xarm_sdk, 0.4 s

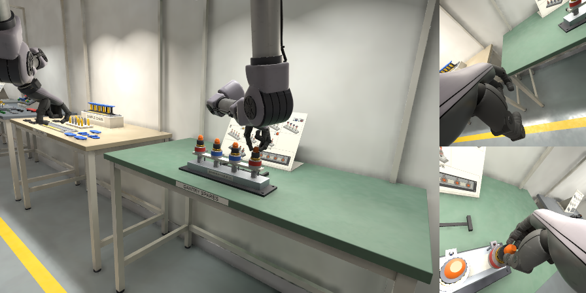R 347 -441 1018, 0 0 -100, -25 -97 0, 17, tips 16 31 124, 22 63 126, 5 64 124, -12 43 56, -28 40 51. L 627 249 1066, 0 0 -100, -74 68 0, 26, tips 16 -18 109, 23 -75 110, 5 -43 74, -11 -40 66, -27 -38 59. Base. Camera -463 45 1235, 90 -38 -23, -38 -93 5
right.set_servo_cartesian([346.5, -440.5, 1018.2, 179.8, -0.1, -14.5])
right.set_gripper_position(151)
right.move_thumb(15.5, 31.4, 123.7)
right.move_index(21.9, 63.1, 126.1)
right.move_middle(5.0, 63.6, 124.2)
right.move_ring(-11.7, 42.7, 56.3)
right.move_little(-27.8, 40.4, 51.2)
left.set_servo_cartesian([627.1, 248.6, 1065.9, -179.7, 0.0, -132.6])
left.set_gripper_position(232)
left.move_thumb(15.8, -17.9, 108.6)
left.move_index(23.5, -74.9, 109.9)
left.move_middle(5.0, -43.4, 74.2)
left.move_ring(-11.3, -40.1, 65.7)
left.move_little(-27.0, -37.6, 59.2)
base.move(0.0, 0.0, 0.0)

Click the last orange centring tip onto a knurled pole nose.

right.set_servo_cartesian([346.5, -439.9, 1025.9, 179.9, -0.1, -14.5])
right.set_gripper_position(251)
right.move_thumb(15.1, 25.3, 123.7)
right.move_index(22.4, 69.2, 124.7)
right.move_middle(5.0, 70.0, 124.2)
right.move_ring(-11.7, 41.0, 61.1)
right.move_little(-27.8, 38.8, 54.9)
left.set_servo_cartesian([627.0, 248.9, 1065.8, -179.8, 0.0, -132.6])
left.set_gripper_position(233)
left.move_thumb(15.7, -18.1, 108.6)
left.move_index(23.8, -74.9, 109.9)
left.move_middle(5.0, -43.3, 73.5)
left.move_ring(-11.5, -39.9, 65.5)
left.move_little(-27.3, -37.6, 58.7)
base.move(0.0, 0.1, 0.0)
